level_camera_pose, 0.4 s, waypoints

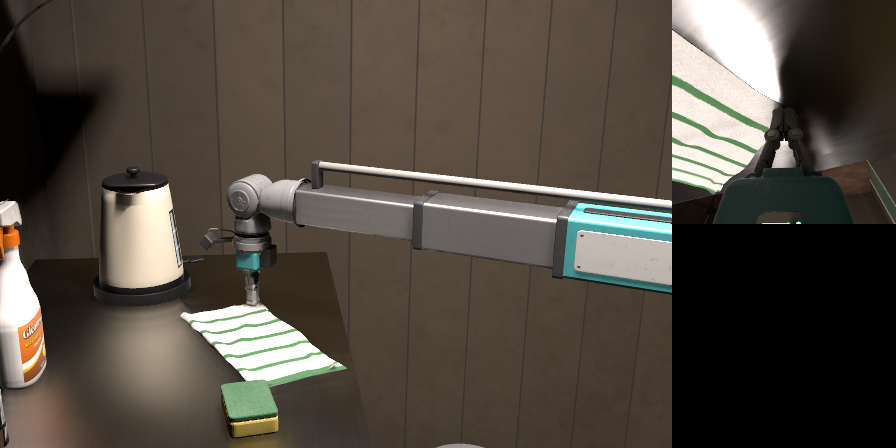R -149 563 1353, -1 100 0, 34 0 94, 0. Camera 1486, 0 30 96, 100 0 0
R463641588499600500534500594000

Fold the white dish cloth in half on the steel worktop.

R462641588499600500534500594000
